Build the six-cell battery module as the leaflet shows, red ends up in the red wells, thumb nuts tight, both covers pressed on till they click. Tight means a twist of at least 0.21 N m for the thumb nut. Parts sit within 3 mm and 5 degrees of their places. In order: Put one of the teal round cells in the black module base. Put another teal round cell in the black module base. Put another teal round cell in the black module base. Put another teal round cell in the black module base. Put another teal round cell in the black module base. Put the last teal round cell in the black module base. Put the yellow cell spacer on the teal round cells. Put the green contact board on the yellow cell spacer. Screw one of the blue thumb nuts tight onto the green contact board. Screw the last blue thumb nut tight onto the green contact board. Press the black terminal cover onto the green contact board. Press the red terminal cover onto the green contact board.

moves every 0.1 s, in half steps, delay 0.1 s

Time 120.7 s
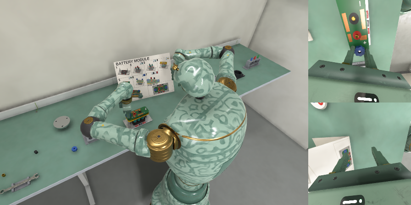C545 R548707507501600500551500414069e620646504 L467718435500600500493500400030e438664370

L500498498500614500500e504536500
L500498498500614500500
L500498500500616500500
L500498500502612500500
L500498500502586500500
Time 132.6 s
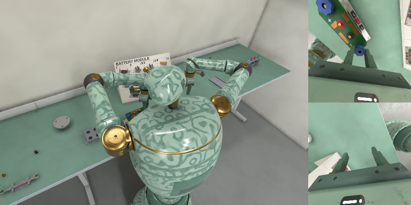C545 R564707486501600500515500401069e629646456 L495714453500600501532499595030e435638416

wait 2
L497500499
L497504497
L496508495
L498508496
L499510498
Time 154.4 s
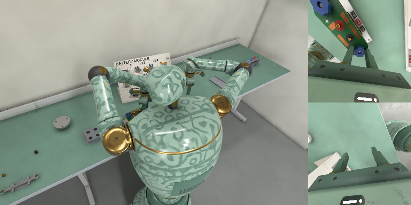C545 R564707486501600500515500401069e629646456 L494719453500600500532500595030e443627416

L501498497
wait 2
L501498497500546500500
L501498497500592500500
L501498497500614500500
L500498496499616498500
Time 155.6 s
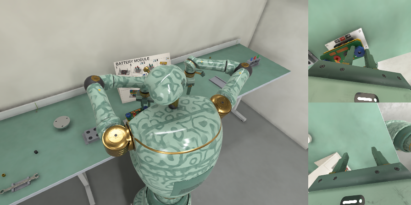C545 R564707486501600500515499401069e629646456 L495719452501600500595500469030e434644417

L497498497500616500500
L497498497500616500500
L495498498500616500500
L495498498500616500500
L495498498501618502500e495542498
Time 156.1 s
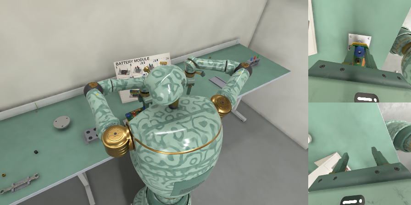C545 R564707486501600500515500401069e629646456 L495719451501600500522499402030e431654416

L496498500501618502500
L496498500501616502500
L496498500501616502500
L496498502500616500500
L496498502502616499500
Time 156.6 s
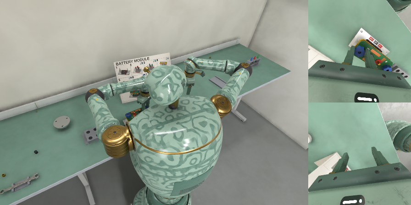C545 R564707486501600500515500401069e629646456 L494719451500600499426499432030e431663416

L496498502502616499500e503540497
L496498502502616499500
L498498501502616499500
L498498501502616499500
L498498501502616499500e510542493
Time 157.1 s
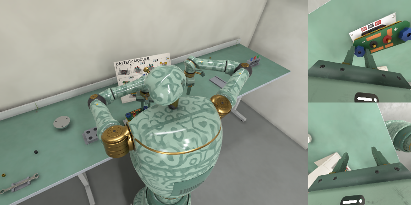C545 R564707486501600500515500401069e629646456 L493719452500600499404500530030e433673415

L498496501502616499500
L500496500502616499500
L500496500502616499500
L500496500500608500514e515538494
L500496500500568500509
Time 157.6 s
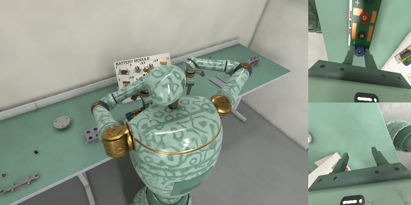C545 R564707486501600500515499401069e629646456 L494719453499600500476500597044e436683414

L501500497500528500500
hold
L502500499500492500500
L500498500500452500500
L500498500500412500500
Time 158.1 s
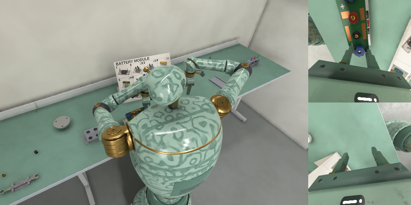C545 R564707486501600500515500401069e629646456 L494719453499600500475500597039e436683414

L499498498500390500500
L499498498500386500500e486466504
L500498500502386499500
L500500500500386500500
L500500500500386500500
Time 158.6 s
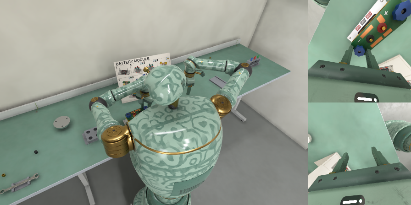C545 R564707486501600500515500401069e629646456 L493719452499600500405499531039e433673415

L500498500500386500500
L499498498500386500500e493468503
L499498498500386500500
L499500498500386500500
L499498498500386500500
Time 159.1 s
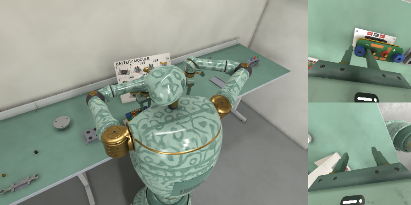C545 R564707486501600500515500401069e629646456 L493719451500600500425499434039e431663416

L499498498500388500500
L499498498500386500500
L500498500500386500500e500470500
L500498500500386500500
L499498498500386500500
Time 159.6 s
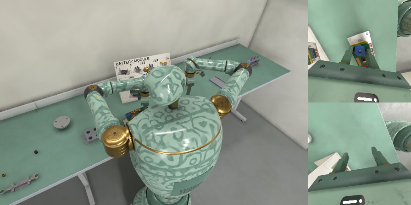C545 R564707486501600500515500401069e629646456 L494719451500600500517500402039e431654417

L501500497500386500500
L501498497500386500500
L501498497500388500500
L501498497500388500500
L502500499500386500500
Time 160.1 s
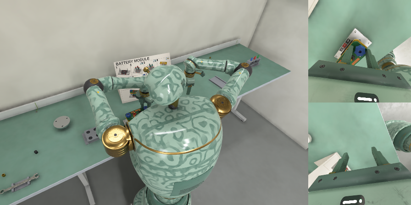C545 R564707486501600500515500401069e629646456 L495719451500600500593500464039e434644417

L500498500500386500500
L500498500502394499500
L499498498502432499500
hold
hold
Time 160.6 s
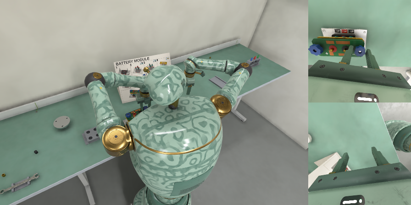C545 R564707486501600500515500401069e629646456 L495719452500600501594500534039e437637417

L500498500500500500479
hold
hold
hold
hold
hold
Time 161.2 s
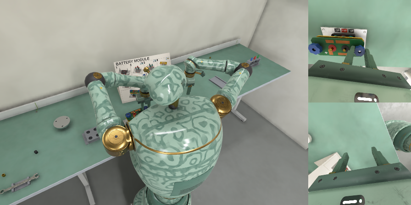C545 R564707486501600500515500401069e629646456 L495719452500600500594500534030e437637417

L497500499500546500500
L497500499500592500500
L497500499500614500500
L497500499500614500500
L497498499500614500500
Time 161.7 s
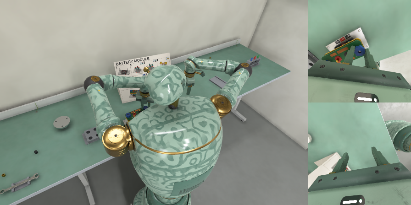C545 R564707486501600500515500401069e629646456 L495719451500600500593500463030e434644417

L497498499500614500500
L497498499500614500500
L498498501500614500500
L498498501500614500500
L498498501500614500500
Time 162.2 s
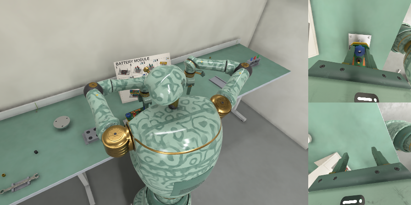C545 R564707486501600500515500401069e629646456 L494719451500600500516500401030e431654417

L498498501500614500500e497542497
L498498501500614500500
L498498501500614500500
L498498501500614500500
L500498500500614500500
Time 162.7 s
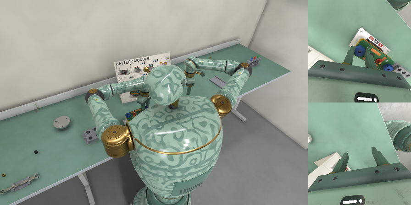C545 R564707486501600500515500401069e629646456 L493719451500600499424499435030e431664416

L500498500502610499500
L499498498502584499500
L499498498500558500500
L499498498500544500500e504518498
L499498498500540500500
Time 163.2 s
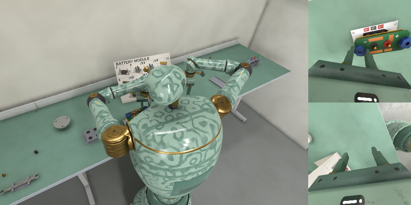C545 R564707486501600500515500401069e629646456 L493719452500600500400500497030e432670415

L499498498500538500500
L498498496500538500500
L498500496500540500500
L499498498500490500500
hold
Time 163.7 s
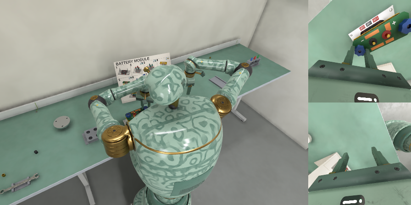C545 R564707486501600500515500401069e629646456 L493719452500600500402500520030e432672415

hold
hold
hold
L500500500500510500500
L500500500500520500500
L500500500500518500500
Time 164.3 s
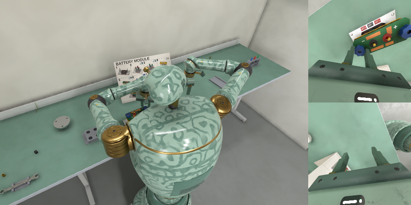C545 R564707486501600500515500401069e629646456 L493719452500600500402500517030e432672415

L499500498500510500500
hold
hold
L499500498500502500514
L499500498500502500512
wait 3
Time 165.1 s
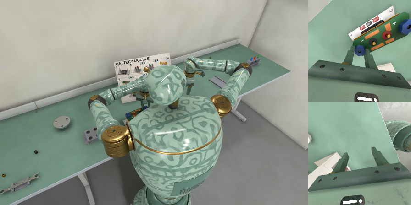C545 R564707486501600500515500401069e629646456 L493719452500600500403500523030e432672415

hold
L500498500
hold
L502488499
L501470497
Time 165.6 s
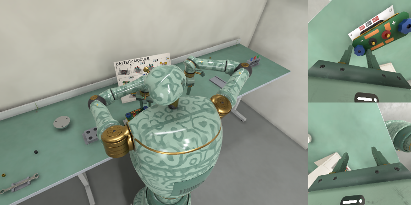C545 R564707486501600500515500401069e629646456 L493718452500600500403500523042e432672415

L483458490500496500528
L455456476500490500500
L422468462500482500500
L397486449500476500500e411490432
L383498442498474501500
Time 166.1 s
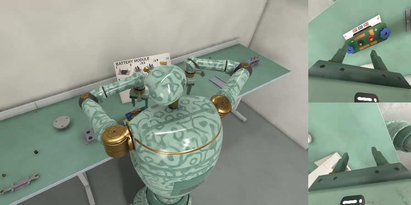C545 R564707486501600500515500401069e629646456 L479710446500600501401500512070e419665407

L377502438498472501500
L377500438498472501500
L377500438498472501500
L376500441498472501500
L376500441498472501500
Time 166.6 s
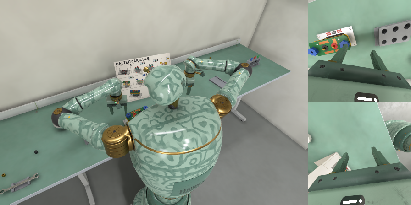C545 R564707486501600500515500401069e629646456 L447710430501600500401501487070e398664378

L379500438498472501500
L379500438498472501500
L378500436499472503500
L378500436499470503500
L376500436498470501500
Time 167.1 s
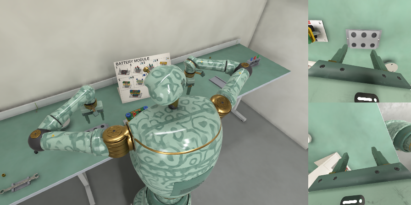C545 R564707486501600500515500401069e629646456 L416710414500600500407500463070e392661347

L376502436498472501500
L377502438500472500500
L378498442501472502500
L378498442499472503500
L378498442499472503500
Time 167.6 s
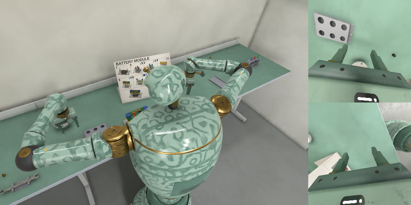C545 R564707486501600500515500401069e629646456 L384710399501600500420501441070e394657328

L378498442501472502500
L381498443501472502500
L385500446498472501500
L391506452498474501500
L415522461499480503500
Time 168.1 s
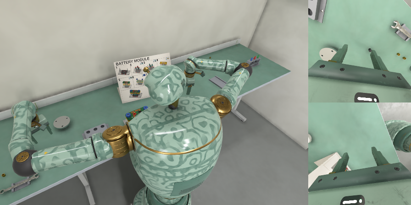C545 R564707486501600500515500401069e629646456 L354710385501600500437501423070e395656326

L448542475499488503500
L475554489
L492552497
L499538498501500502500
L500518500
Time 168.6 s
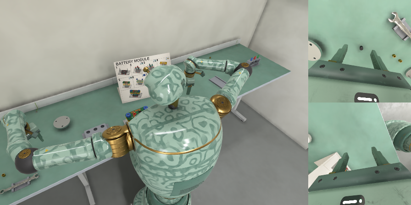C545 R564707486501600500515500401069e629646456 L346722381500600500441500419070e394658328

L500504500
hold
hold
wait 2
L503500501
hold
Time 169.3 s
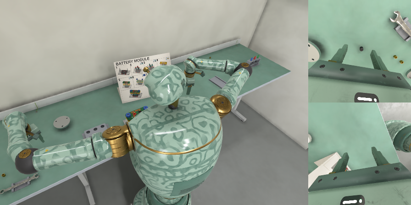C545 R564707486501600500515500401069e629646456 L346722381500600500441500419070e394658328

hold
hold
L489514500500500500464
L477530502500502500500
L467546504
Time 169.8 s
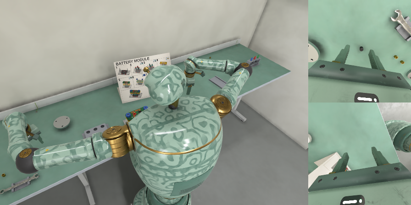C545 R564707486501600500515500401069e629646456 L344725381500600500441500420034e394660330

L464554503
L472552501
L485542500
L494534501
L500530500e500504509
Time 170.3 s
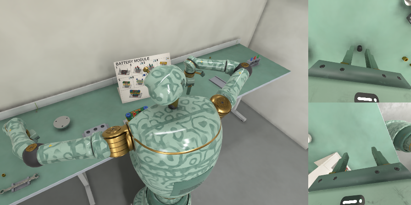C545 R564707486501600500515500401069e629646456 L338737382500600500440500420034e393666338

L500518500
hold
hold
hold
L501500497500500500473
hold
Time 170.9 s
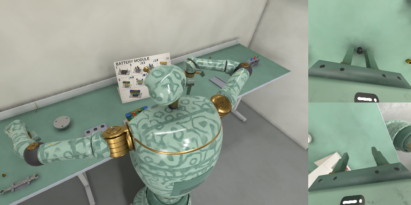C545 R564707486501600500515500401069e629646456 L338740382500600500440500420026e393666339

hold
hold
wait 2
L500480500
L500458500
L500434500
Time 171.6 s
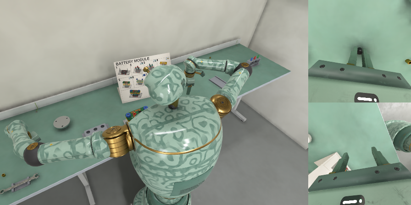C545 R564707486501600500515500401069e629646456 L338738382500600500440500420015e393664338

L502418499
L502410499
L504410500
L525422511500502500500
L551438521500506500500
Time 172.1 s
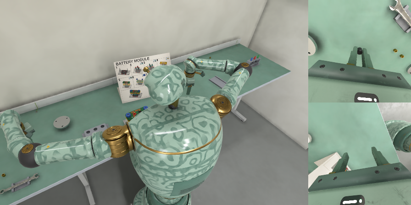C545 R564707486501600500515500401069e629646456 L339716382500600500440500420015e393659333

L583464536499508498500
L608484547499508498500
L621498552499510498500
L624502553501510497500
L625500552501510497500
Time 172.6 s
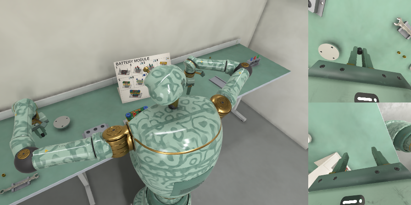C545 R564707486501600500515499401069e629646456 L363710393498600500434499425015e394657328

L624500553499510498500
L624500553498510496500
L626502554498510496500
L626502554501510497500e490508557
L626502554501510497500
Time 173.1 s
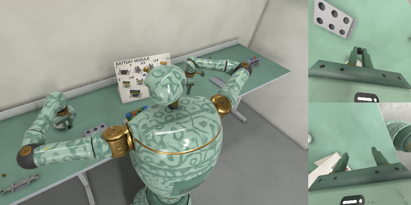C545 R564707486501600500515500401069e629646456 L395710406499600500428499430015e392659337

L624500555499510498500
L626502554499510498500
L624502555501510497500
L622502554502510499500
L622500554500510500500
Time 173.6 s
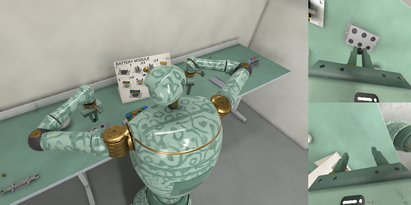C545 R564707486501600500515500401069e629646456 L427710420500600500422500437015e393662361

L624500553500510500500
L624500553501510497500
L624500553501510497500
L622498554501510497500
L620498554502510499500
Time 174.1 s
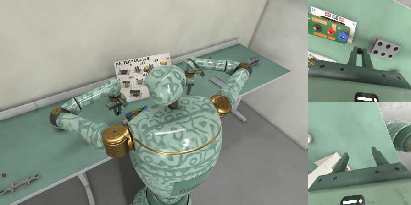C545 R564707486501600500515500401069e629646456 L458710434499600499417499444015e405662392

L617498552502510499500
L607500545502508499500
L575510531501506497500
L538522518
L514518507
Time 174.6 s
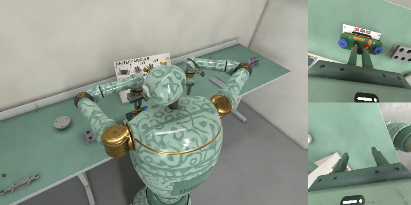C545 R564707486501600500515500401069e629646456 L483712445500600499413499450015e422663410

hold
hold
L499500498
hold
L499508498
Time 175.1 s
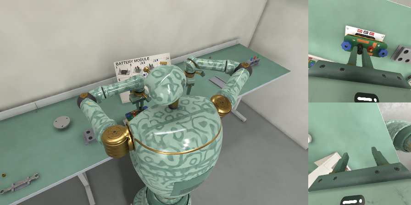C545 R564707486501600500515500401069e629646456 L484713446500600500413500450015e422664410

L499514498
L499518498
L499518498
L499518498
L501520497
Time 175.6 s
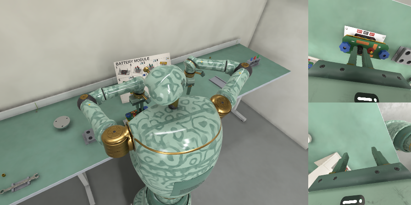C545 R564707486501600500515500401069e629646456 L484717445500600500413500450015e422667410

L501512497
L501508497
L501508497
L501510497
L501512497
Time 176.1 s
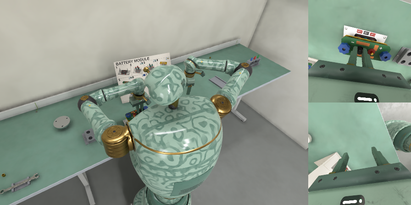C545 R564707486501600500515500401069e629646456 L484719446500600501413500450015e422668409

hold
hold
hold
hold
L500500500500500500500
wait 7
L500500500500500500515
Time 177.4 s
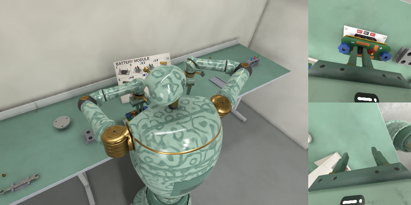C545 R564707486501600500515500401069e629646456 L484719446500600500413500450015e422668409

L500500500500500500510
hold
L501498497
L501498497
hold
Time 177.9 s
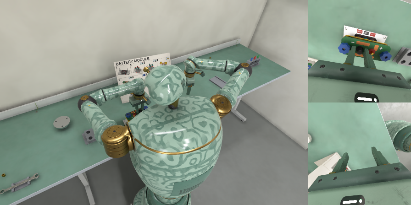C545 R564707486501600500515500401069e629646456 L484719446500600500413500450025e422667410

R504500500 L500496500
R527500506 L499486498
R556500513 L497472497
R590502522 L479454498
R613504529 L454448499
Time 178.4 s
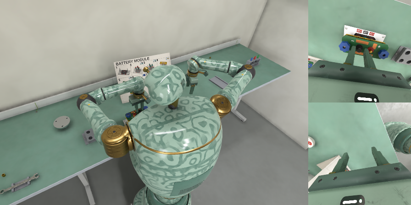C545 R575707488500600500515500401069e636648451 L482713445500600501413500450025e421663409

R626502534 L412464499
R630502532 L382488499498500501500
R633504534 L367500500
R633504534 L367500500
R634504533 L367500500
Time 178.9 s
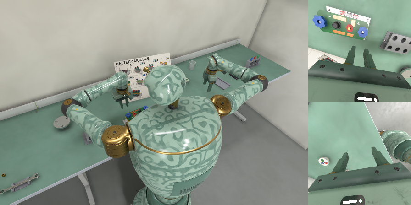C545 R608709497500600499515500401069e648654436 L454709446500600500413500450025e406662393

R634504533 L365498500
R625508530 L367498501
R611516528 L369500501
R576534519 L373500499
R542550510 L384498499
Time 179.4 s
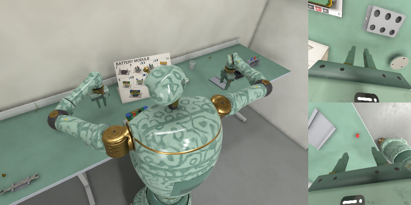C545 R637713504500600499515499401069e650656432 L419709446500600500413500450025e398663378

R515554504 L410500498
R503544501 L441500500
R500526500 L474500500
L493498499
hold
